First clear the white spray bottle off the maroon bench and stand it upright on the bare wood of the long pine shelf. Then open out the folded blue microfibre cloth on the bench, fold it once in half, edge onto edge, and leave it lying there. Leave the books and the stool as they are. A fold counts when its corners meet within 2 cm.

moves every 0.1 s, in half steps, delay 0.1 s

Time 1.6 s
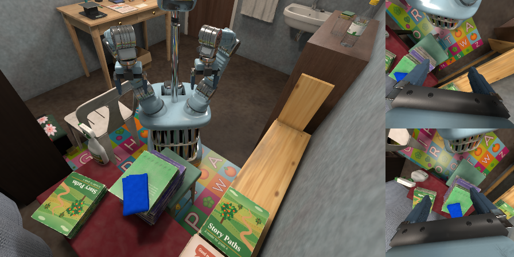C546 R446632426500600500599500513094e415612488 L522634444500600500599500513094e553610507

R493506496497506503500 L517498511499496499500
R486512492494512509500 L537494522496492499500
R480516489492518514500 L560488536493488496500
R474520486489524517496 L574484545493486496500
R470524488487528518500 L582482553490484496500
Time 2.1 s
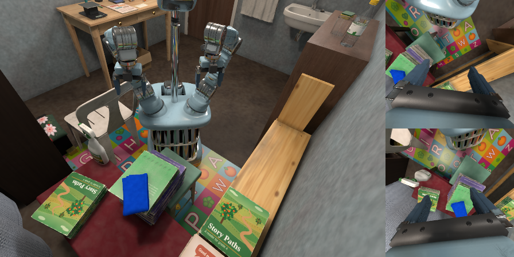C546 R443633424494600497600506506094e415612489 L529632449501600497598499518094e557610514

R469524486486528520500 L585484553490484496500
R467524485486530520500 L587484554491484494500
R467524485486530520497 L587482554491484494500
R469524486487528521500 L587482554490484493500
R470522488487528521500 L587482554491484494500
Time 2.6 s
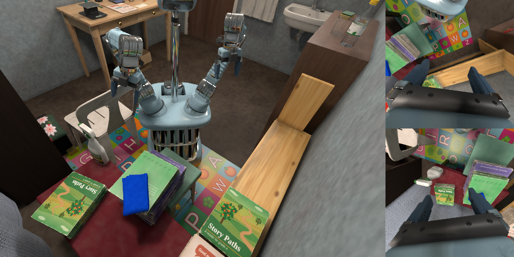C546 R436639421475596489595522478087e414611492 L552627463505599488595499532094e567613532

R469522486486530520500 L588482553491482494500
R467522488485530521496 L587482554491482494500
R467522488486530523500 L588482556491484494500
R469522489487528521500 L590482554491484494500e499518555
R469524489486528520500 L590482554490484493500e492514551
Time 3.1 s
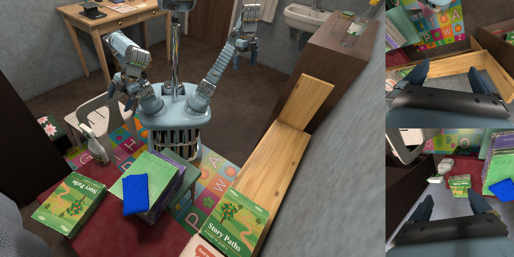C546 R428643419453587487579535451083e414611491 L575622477512597481589499546094e571618547

R469522489486528520497 L585482553490484493500e483510545
R470522488486530520500 L581484552491484494500e472504537
R469522489487530521500 L575484546491484494500e461496529
R470522490487528521500 L558486535493488496500e463494517
R470522490487528521497 L538490524496492496500e473494507
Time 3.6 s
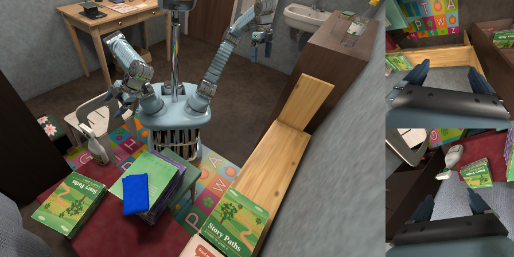C546 R420648416435576492556541428080e416612488 L597618491518595474581500558094e565619557

R470522490486530520500 L518496510e484496504
R470522490486530520500
R472520492486528520500 L500500497
R472522492487528521497
R473522493487530521500
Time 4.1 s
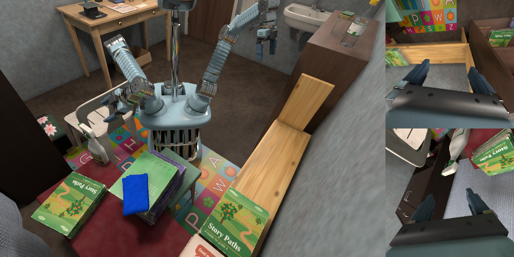C546 R413653415421562503527538412077e418613481 L603616495521594473579500561094e562618557

R472522492487530521500
R472520492486528520500
R473522493486528520496
R476522493486530520500e522512472
R474522492487530521500e531510471
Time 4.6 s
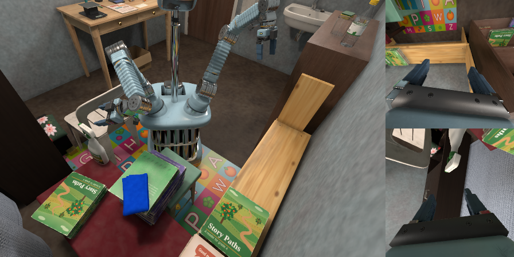C546 R406658413414547518496529405070e421616472 L603616495521594473579500561094e562618557

R474520492487528521500e535510473
R475522495486528520497e532512473
R476524493486528520500e531516471
R476526493487528521500e532518467
R476536493487528521500e534524463
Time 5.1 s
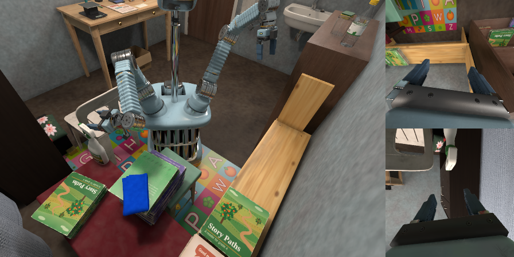C546 R399663412414534537466514407067e429621463 L603616495521594473579500561094e562618557

R477550495487528518500e535528462
R484570493490518513500e544528467
R493582496494508506497e551524474
R499576499499502501497e548518483
R499556499e538512490
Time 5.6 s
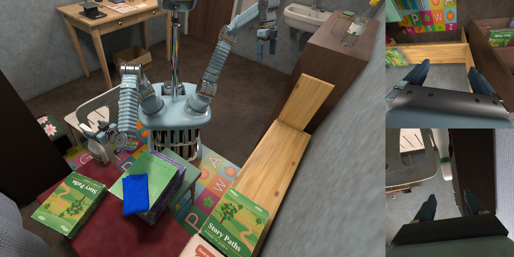C546 R395677411418526551447500415064e440629452 L603616495521594473579500561094e562618557

R500532497
hold
L499502499
hold
hold
hold
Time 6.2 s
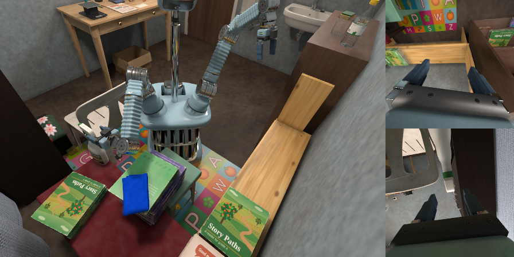C546 R395684411418526551447500415064e444631450 L603616495521594473579500561094e562618557

hold
hold
R497504497 L497502497
R496506496 L497502494
L497502494
hold
L497502497
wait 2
R483510509
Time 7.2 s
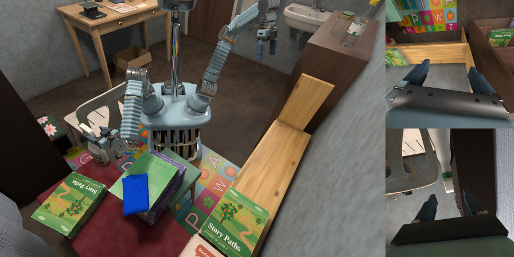C546 R395684411418526551447500415064e444631450 L603616494521594473579500561094e562618557

R466516517
R454518524
R452518526
R451518527
R452518526
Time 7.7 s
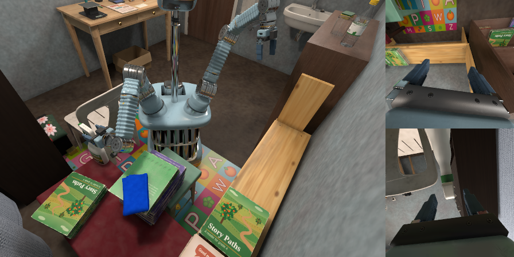C546 R387687416418526551447500415064e440629451 L603616494521594473579500561094e562618557

R458516520
R465514516
R479510510
hold
hold
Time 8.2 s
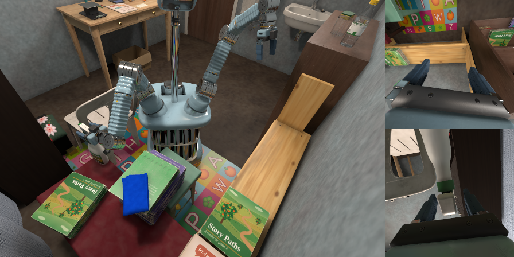C546 R377690422418526551447500415064e436628453 L603616494521594473579500561094e562618557

R500504497500500500460
R500504497500500500460
R500504497500500500460
R499502499500500500460
R499502499500500500471
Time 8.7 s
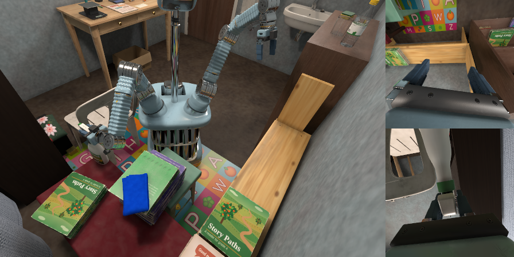C546 R377690422418526551447500415029e436628453 L603616494521594473579500561094e562618557

hold
hold
hold
R499478496
R503450494500498500500
R515422487500490500500
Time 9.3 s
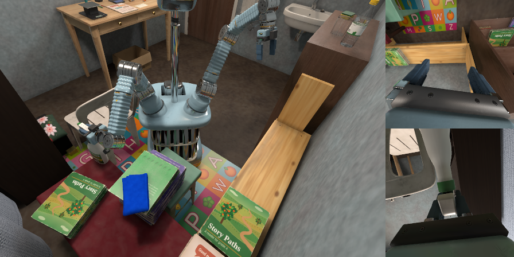C546 R377687421418526551447500415028e436627454 L603616494521594473579500561094e562618557

R528412480500482500500
R522440483
R508478491
hold
hold
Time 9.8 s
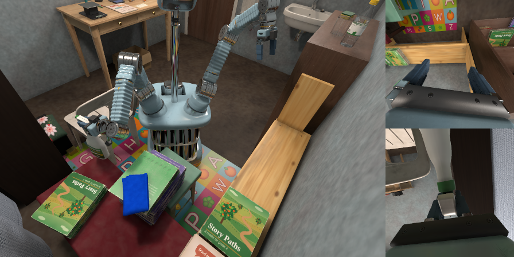C546 R382673419414526544455500411028e435621462 L603616494521594473579500561094e562618557

hold
R518462484500486500500
R539422471500474500500
R552402464499468499500
R552406464500470500500
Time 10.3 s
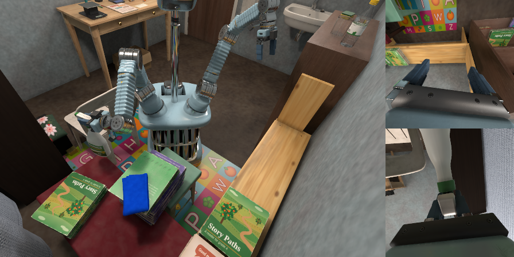C546 R387662415410527534465500406028e436618467 L603616494521594473579500561094e562618557

R558418464499466501500 L497502497
R568434468499462501500
R576454471499460501500
R579470474500460503500
R580478475499460501500
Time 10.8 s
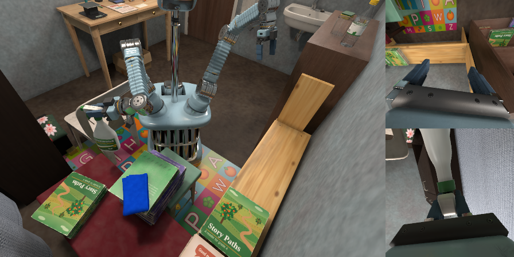C546 R404645407404526502498500400028e436613478 L603616494521594473579500561094e562618557

R583478475500460500500
R583478475501460499500
R583480475501460501500
R583480478500460500500
R585478477500460500500
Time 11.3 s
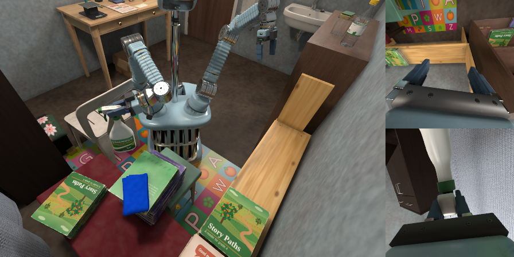C546 R426639401409526468533500406028e436610485 L603616494521594473579500561094e562618557

R585478477500460500500
R585478477499458501500
R588478477500458500500
R586478478501460501500
R588478480500460500500
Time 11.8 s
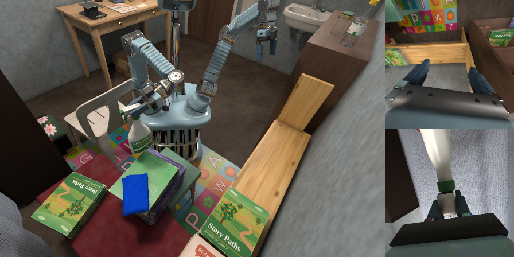C546 R449633395427526437565500424028e436609489 L603616494521594473579500561094e562618557

R589480481500458500500
R592488484500458500500
R596498485499458501500
R600506486500460500500
R603510489501460501500
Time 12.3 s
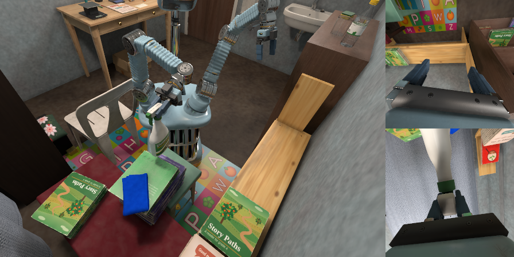C546 R473630391454525415588499453028e437609491 L603616494521594473579500561094e562618557

R605510491501458501500
R603512492500458500500
R602512494501460501500
R605512494501458501500
R605512494501458501500
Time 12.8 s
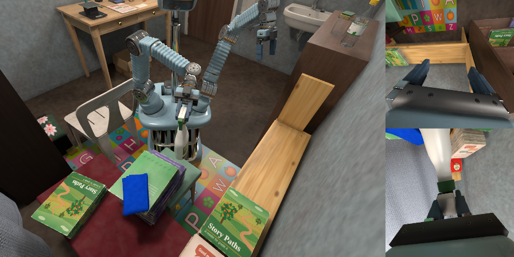C546 R501632389487526404599500487028e442609490 L603616494521594473579500561094e562618557

R603512495500458500500
R602512496500460500500
R602512496501460501500
R603512498501458501500
R602512496501458501500
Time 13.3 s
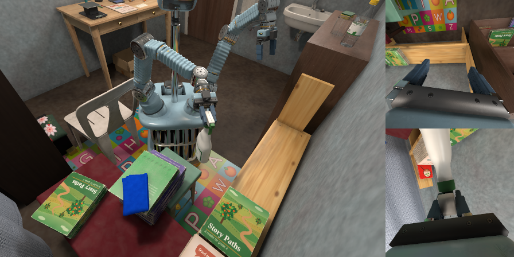C546 R529635388523526406597500523028e448611486 L603616494521594473579500561094e561618557

R603514498501458501500
R605514496501460501500
R607520494500462500500
R609530489501464499500
R609536489500466500500
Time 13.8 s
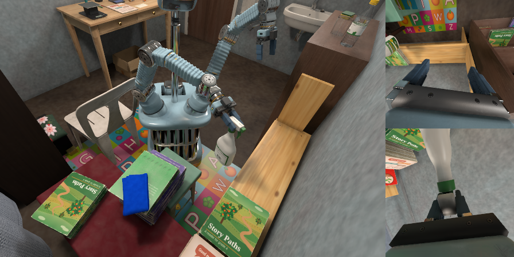C546 R558639387554525420583500556028e457615478 L603616494521594473579500561094e561618557

R609536489501468501500
R609538489501468501500
R606540486501470499500
R597542481500478500500
R583544478501486499500
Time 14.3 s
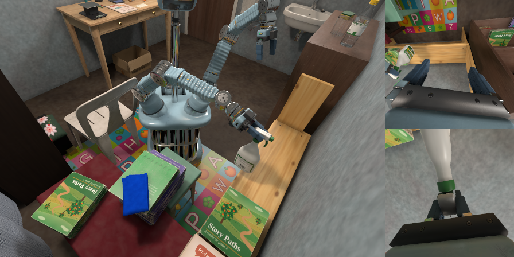C546 R587649384574526438564501577028e473631462 L603616494521594473579500561094e561618557

R558544478
R535540479501498499500
R517532486
R510526490
hold
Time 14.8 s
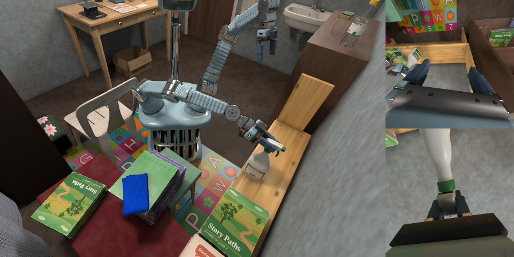C546 R600659380577526441561501579028e485650454 L603616494521594473579500561094e561618557

R499504499
hold
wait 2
R499508499501500499532
R499510499
hold
